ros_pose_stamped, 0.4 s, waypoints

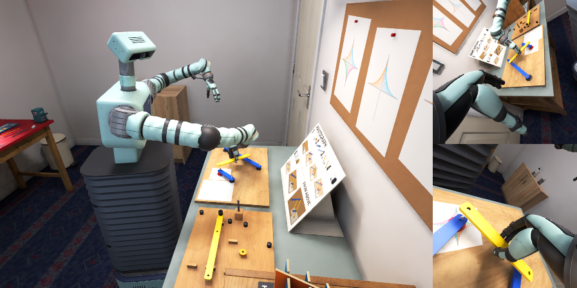R 494 -21 69, 0 0 -100, -45 89 0, 18, tips 13 25 105, 18 55 105, 3 55 105. L 420 369 273, 0 0 -100, -50 87 0, 81, tips 13 10 103, 18 -89 104, 3 -90 105. Base. Camera 348 -1105 734, 5 88 -46, 100 -8 -5
right_pose: {position: {x: 0.4938, y: -0.0207, z: 0.0690}, orientation: {x: 0.233, y: -0.972, z: 0.000, w: 0.001}}
right_gripper: {position: 0.0175}
right_thumb: {thumb_x: 0.0126, thumb_y: 0.0248, thumb_z: 0.1046}
right_index: {index_x: 0.0176, index_y: 0.0550, index_z: 0.1048}
right_middle: {middle_x: 0.0033, middle_y: 0.0549, middle_z: 0.1053}
left_pose: {position: {x: 0.4204, y: 0.3695, z: 0.2726}, orientation: {x: -0.259, y: 0.966, z: 0.001, w: 0.001}}
left_gripper: {position: 0.0806}
left_thumb: {thumb_x: 0.0128, thumb_y: 0.0103, thumb_z: 0.1033}
left_index: {index_x: 0.0178, index_y: -0.0890, index_z: 0.1043}
left_middle: {middle_x: 0.0034, middle_y: -0.0895, middle_z: 0.1052}
base: {forward: 0.0000, left: 0.0000, turn_left: 0.000}

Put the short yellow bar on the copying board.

right_pose: {position: {x: 0.4932, y: -0.0184, z: 0.0628}, orientation: {x: 0.257, y: -0.966, z: 0.003, w: -0.007}}
right_gripper: {position: 0.0025}
right_thumb: {thumb_x: 0.0133, thumb_y: 0.0355, thumb_z: 0.1020}
right_index: {index_x: 0.0173, index_y: 0.0493, index_z: 0.1032}
right_middle: {middle_x: 0.0037, middle_y: 0.0504, middle_z: 0.1036}
left_pose: {position: {x: 0.4204, y: 0.3694, z: 0.2726}, orientation: {x: -0.259, y: 0.966, z: 0.002, w: 0.001}}
base: {forward: 0.0001, left: -0.0002, turn_left: 0.000}
